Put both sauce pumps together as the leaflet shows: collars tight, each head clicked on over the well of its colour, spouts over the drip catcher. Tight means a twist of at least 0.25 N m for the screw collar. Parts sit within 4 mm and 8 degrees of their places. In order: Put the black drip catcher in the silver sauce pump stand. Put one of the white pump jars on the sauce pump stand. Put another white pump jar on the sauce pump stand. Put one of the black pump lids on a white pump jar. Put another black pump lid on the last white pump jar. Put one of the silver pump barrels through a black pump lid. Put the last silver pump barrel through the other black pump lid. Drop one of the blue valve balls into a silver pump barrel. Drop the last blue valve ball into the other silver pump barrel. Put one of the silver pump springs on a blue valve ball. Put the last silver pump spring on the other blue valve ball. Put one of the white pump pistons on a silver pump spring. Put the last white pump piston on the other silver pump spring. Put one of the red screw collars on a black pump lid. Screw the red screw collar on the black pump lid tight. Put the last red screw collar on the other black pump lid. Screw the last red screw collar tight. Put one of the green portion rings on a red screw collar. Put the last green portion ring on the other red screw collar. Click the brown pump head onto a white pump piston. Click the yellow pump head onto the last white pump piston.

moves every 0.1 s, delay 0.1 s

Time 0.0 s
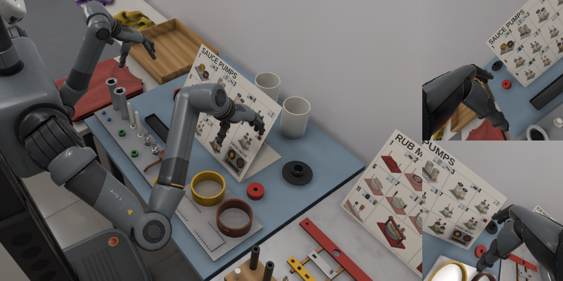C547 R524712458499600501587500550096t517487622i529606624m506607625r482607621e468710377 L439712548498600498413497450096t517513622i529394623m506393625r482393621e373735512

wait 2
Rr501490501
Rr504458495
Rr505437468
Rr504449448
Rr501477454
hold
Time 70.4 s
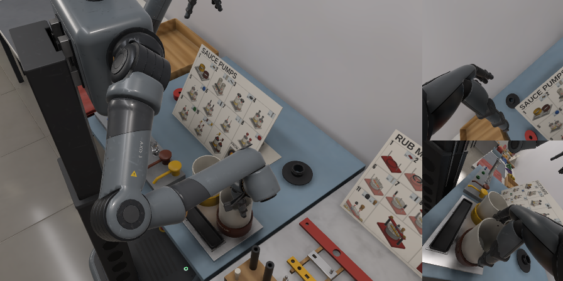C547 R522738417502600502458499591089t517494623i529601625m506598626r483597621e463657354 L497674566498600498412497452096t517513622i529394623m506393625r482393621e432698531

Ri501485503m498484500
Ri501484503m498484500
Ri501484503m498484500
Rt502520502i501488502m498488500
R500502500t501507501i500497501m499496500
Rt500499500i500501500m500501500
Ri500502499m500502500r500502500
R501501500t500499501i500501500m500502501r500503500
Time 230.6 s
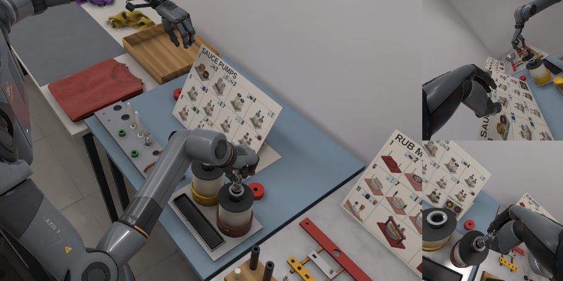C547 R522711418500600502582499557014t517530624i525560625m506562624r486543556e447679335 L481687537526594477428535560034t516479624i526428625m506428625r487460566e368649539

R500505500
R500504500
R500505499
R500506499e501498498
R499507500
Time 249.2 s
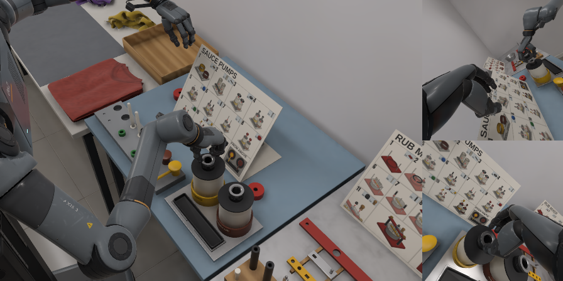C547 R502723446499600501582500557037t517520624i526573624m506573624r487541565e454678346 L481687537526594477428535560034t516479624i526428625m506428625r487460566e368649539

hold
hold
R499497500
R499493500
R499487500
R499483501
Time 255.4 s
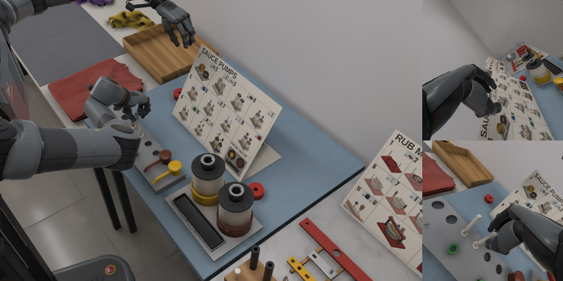C547 R440742507499600501565500576015t517531624i525563624m506561625r487540566e452668406 L481687537526594477428535560034t516479624i526428625m506428625r487460566e368649539

Rt500504500i500496500m500495500
Rt500504500i500496500m500495500
Rt500504500i500496500m500495500
Rt500501500i500496500m500495500
Rt500503499i500499500m500499499
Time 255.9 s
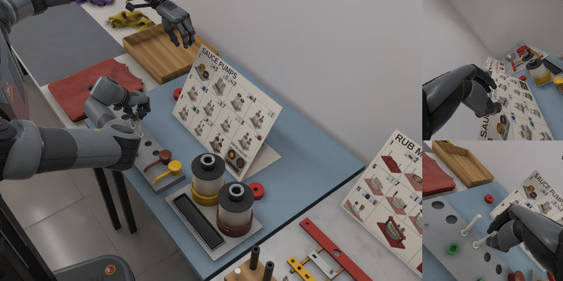C547 R440742507499600501565500576005t517535624i524558625m506554625r487540566e452668406 L481687537526594477428535560034t516479624i526428625m506428625r487460566e368649539

Rt501511496i500496498m500497497r500500498
Rt502518493i500494497m500494496r500500497
Rt502518493i499492496m500493496
Ri499491497r500500497
R499499500t501515495r500500497
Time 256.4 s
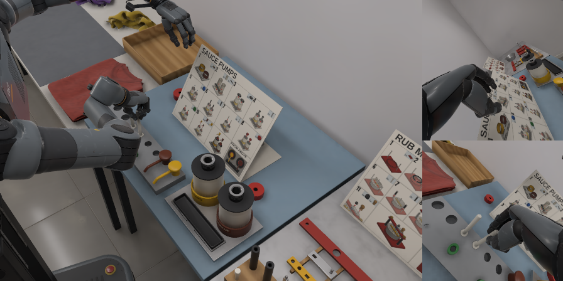C547 R440742507499600501565500576000t517538622i525559624m506552623r487540563e452668406 L481687537526594477428535560034t516479624i526428625m506428625r487460566e368649539

R499497500i499490497m500495498
R499494500i499488496m500497499r500500497
R500491499
R501489499
R500488500m500496499r500501498
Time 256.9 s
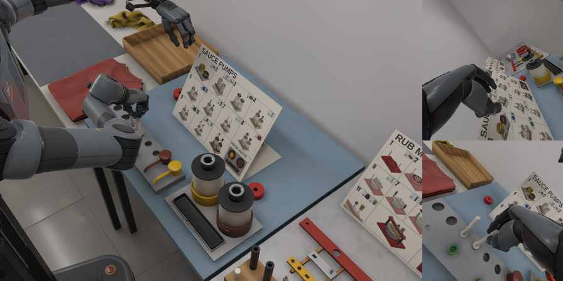C547 R440739507499600501565500576000t517539623i525559625m506551623r487540559e453668405 L481687537526594477428535560034t516479624i526428625m506428625r487460566e368649539

R500488500
R500488500e507491501
R500489500m500497498r500501499
R500491500e506491501
R500493499
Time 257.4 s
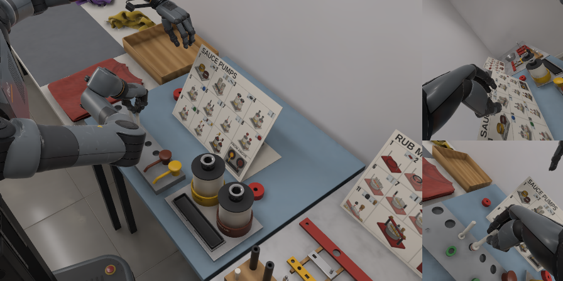C547 R440733508499600501565500576000t517539623i525559625m506550623r487542557e455665406 L481687537526594477428535560034t516479624i526428625m506428625r487460566e368649539

hold
hold
hold
R502493499
R504485498
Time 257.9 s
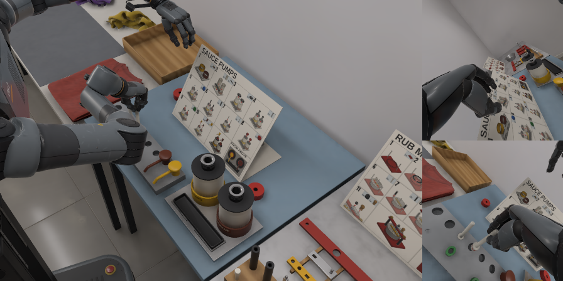C547 R440731507499600501565500576000t517539623i525559625m506550623r487542557e457663406 L481687537526594477428535560034t516479624i526428625m506428625r487460566e368649539

R506477495
R506471493t502515494i499487495m500498499r500501499
R507467493e514486493
R508467494
R508468493
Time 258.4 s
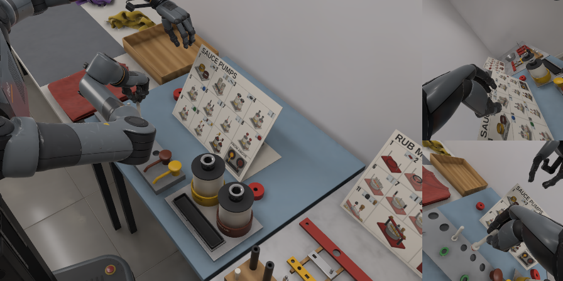C547 R443718505499600501565500576000t517539623i525559625m506551623r486543556e462659403 L481687537526594477428535560034t516479624i526428625m506428625r487460566e368649539

R509469492
R512471489
R515474485e514487485
R519477480500502500500
R522480476500503500500
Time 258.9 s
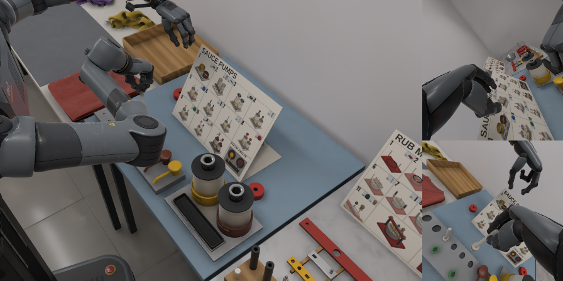C547 R451701497499600501566499575000t517539623i525559625m506551623r486543556e470652394 L481687537526594477428535560034t516479624i526428625m506428625r487460566e368649539

R524486473500503500500
R526490472499503500500
R527491472499503500500e511492470
R527491472499503500500
R526490472500503500500t503514495m500499500
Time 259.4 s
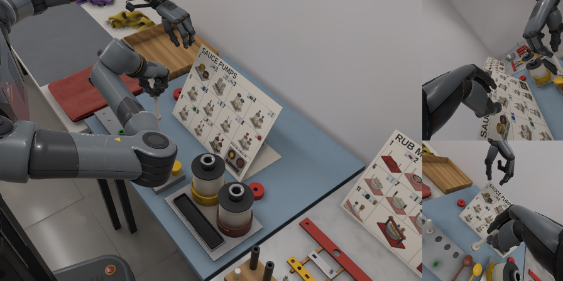C547 R465695483499600501570500572000t517539623i525559625m506551623r486543556e476648378 L481687537526594477428535560034t516479624i526428625m506428625r487460566e368649539

R525490473500503500500
R525491473500503500500
R525490473499503500500e503489471
R525491472499504500500
R525491472500504500500
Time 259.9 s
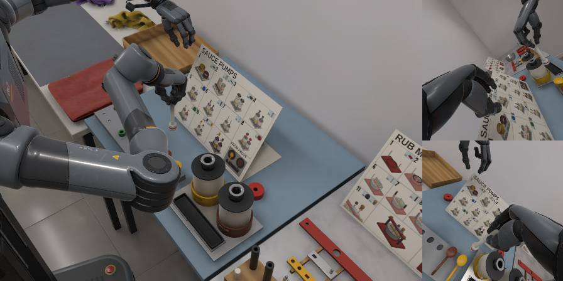C547 R477690469499600501573500568000t517539623i525559625m506551623r486543556e478646365 L481686537526594477428535560034t516479624i526428625m506428625r487460566e368649539

R524492471500503500500
R525492471500503500500
R524495472e496489471
R523497473500502500500
R523499474501502500500t502514495i499486494
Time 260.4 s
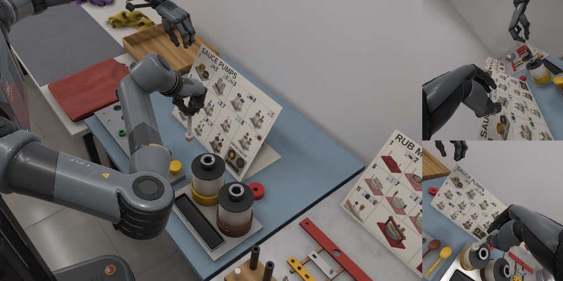C547 R491687453499600502577499564000t517539623i525559625m506551623r486543556e476640346 L481687537526594477428535560034t516479624i526428625m506428625r487460566e368648539

R523500475502502500500
R522501475501502499500
R521502475501502499500
R521502475501502499500
R521503475502502500500e491491480
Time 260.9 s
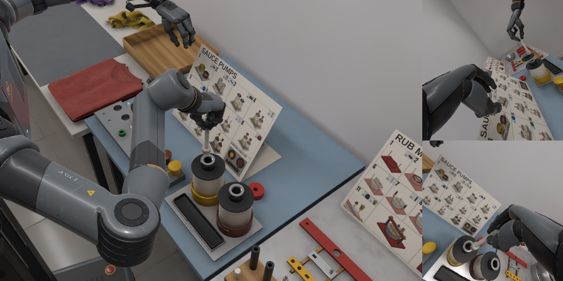C547 R503687440500600504579497561000t517539623i525558624m506551623r486543556e471637333 L481687537526594477428535560034t516479624i526428625m506428625r487460566e368649539

R522502475502502500500
R522502474501502499500
R522501473501502499500
R521502473502502500500
R519504476502502500500
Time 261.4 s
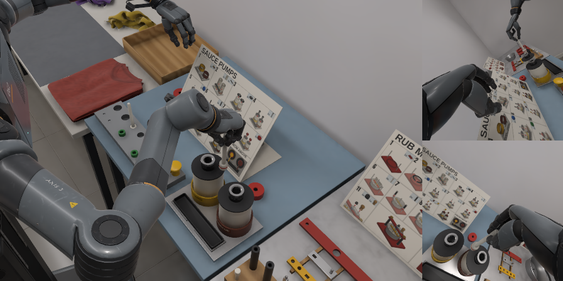C547 R515688426501600507581495558000t517539623i525558624m506551623r486543556e465633323 L481687537526594477428535560034t516479624i526428625m506428625r487460566e368649539

R516505480
R511506486
R506506492
R503507495
R502507496m500500501
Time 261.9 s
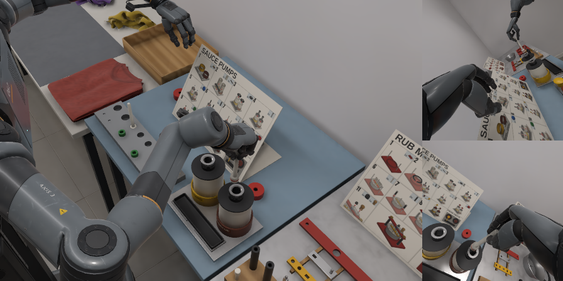C547 R520692419501600508582494557000t517539623i525558624m506551623r486543556e463632320 L481687537526594477428535560034t516479624i526428625m506428625r487460566e368649539

R502507496
R502507496
R502506496
R501504497
R500502499
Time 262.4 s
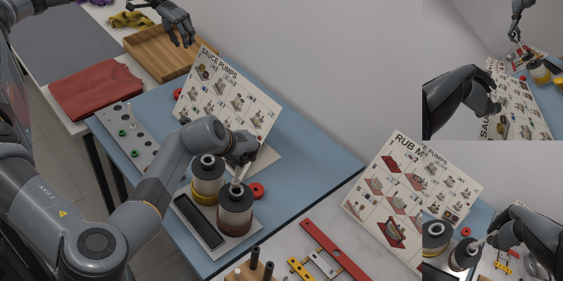C547 R522695417501600508582494557000t517539623i525558624m506551624r486543556e462633319 L481687537526594477428535560034t516479624i526428625m506428625r487460566e368649539

R500501500
hold
hold
R499501500499500498500
R498502501498500497500
R498503502498500496500
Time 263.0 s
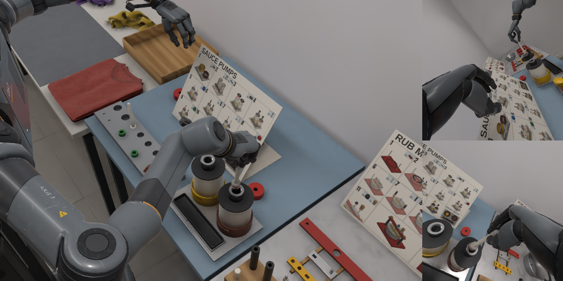C547 R521696417503600507582493557000t517539623i525558624m506551624r486543556e462634319 L481687537526594477428535560034t516479624i526428625m506428625r487460566e368649539

R499503502498500497500
R499502501498500498500
hold
hold
hold
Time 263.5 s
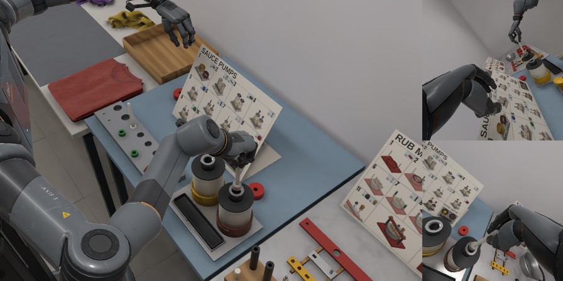C547 R521697418507600504582492557000t517539623i525558624m506551624r486543556e463636320 L481687537526594477428535560034t516479624i526428625m506428625r487460566e368649539

R500500499
R500501499
R499503499
R499504499
R500504500e501499501
R500504500
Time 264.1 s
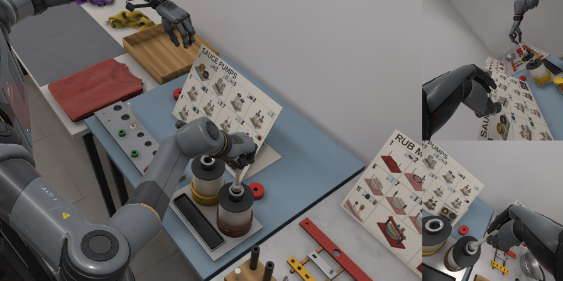C547 R521698417507600504582492557000t517539623i525558624m506551624r486543556e462636320 L481687537526594477428535560034t516479624i526428625m506428625r487460566e368649539

R500504500
R500504499
R500504499
R500505500
R500507500
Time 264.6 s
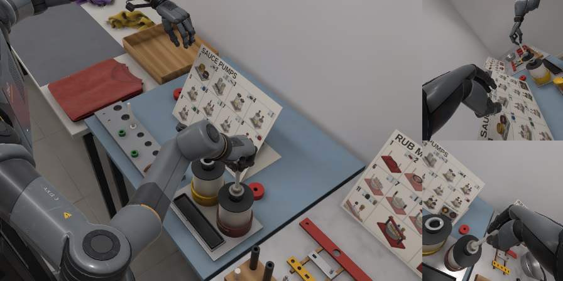C547 R521700417507600504582492557000t517539623i525558624m506551624r486543556e462637320 L481687537526594477428535560034t516479624i526428625m506428625r487460566e368649539

R500509500
R499510500
R499510500
R500511500
R500511500
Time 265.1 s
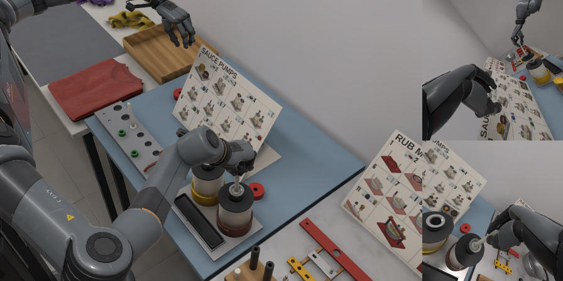C547 R521705417507600504582492557000t517539623i525558624m506551624r486543556e462639321 L481687537526594477428535560034t516479624i526428625m506428625r487460566e368649539

R499511500
R500511500
R500508500
R500505500t503514495i499486494m500500499
R500503500
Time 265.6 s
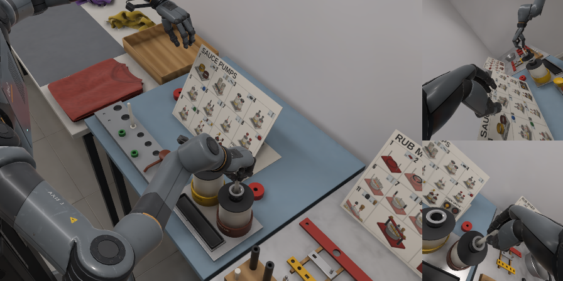C547 R521711417507600504582492557000t517539623i525558624m506551624r486543556e462643322 L481687537526594477428535560034t516479624i526428625m506428625r487460566e368649539

hold
hold
hold
R499502499
R499504499
R500505500
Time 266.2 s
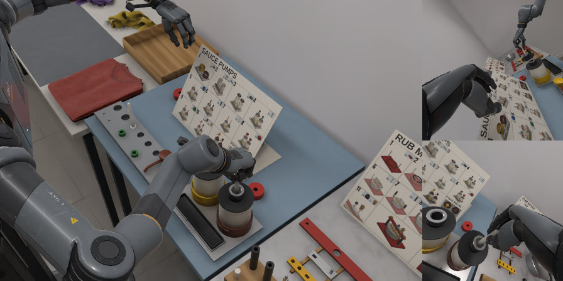C547 R521712417507600504582492557000t517539623i525558624m506551623r486543556e462644322 L481687537526594477428535560034t516479624i526428625m506428625r487460566e368649539

R501504500
R500504500
hold
Rm500501501
hold
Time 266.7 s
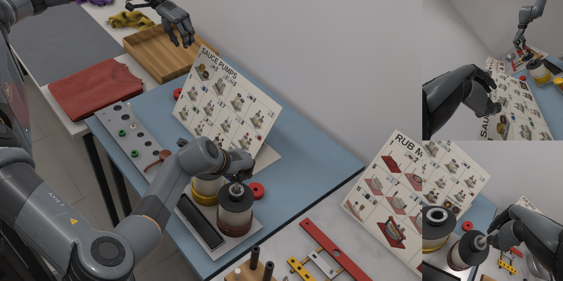C547 R521713417507600505582491557000t517539623i525558624m506551623r486543556e462644322 L481687537526594477428535560034t516479624i526428625m506428625r487460566e368649539

Rt503510497i499490497
Rt501503499i500496499m500501500
Rt500499500i500501500
R500504499t500498500
Rt500498500i500501500m500502500
Rt500498500i500502500m500504501
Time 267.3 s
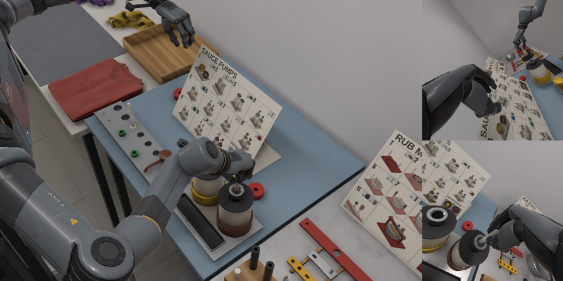C547 R521713417507600505582491557002t517537623i525561625m506551623r486543556e462644322 L481687537526594477428535560034t516479624i526428625m506428625r487460566e368649539

Rt500494500i500505500m500510501r500499502
Rt500488500i501512499m500519501r500499505
Rt500484501i501516500m500521501r500499505
Ri501510500m500514500r500499505
Ri500503500m500506500r500499505
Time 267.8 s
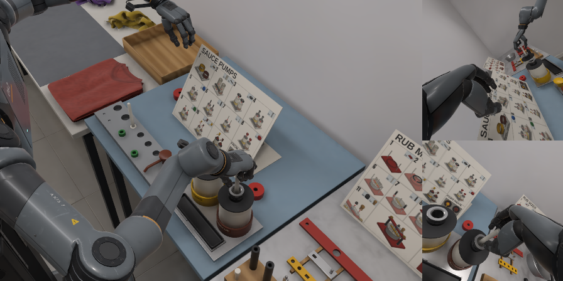C547 R521714417507600504582492557034t517523624i526575624m506572624r487542561e462645322 L481687537526594477428535560034t516479624i526428625m506428625r487460566e368649539

Ri500499500r500499505
hold
hold
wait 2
R500496500
R500493500
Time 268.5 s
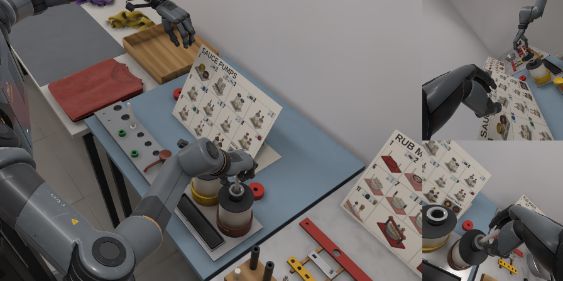C547 R521714417507600504582492557040t517519624i526575625m506575624r487541566e462645322 L481687537526594477428535560034t516479624i526428625m506428625r487460566e368649539

R500488500
R500485499
R500484499
R499484500e502488498
R500484500 Le500497501
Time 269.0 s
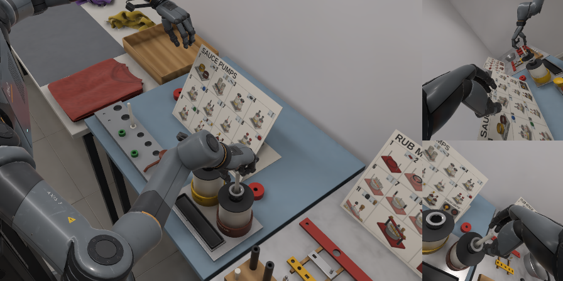C547 R521706417507600505582491557040t517519624i526575625m506575624r487541566e462640321 L481687537526594477428535560034t516479624i526428625m506428625r487460566e368649539

R500484500
R501487500
R500492500
R500495500
hold
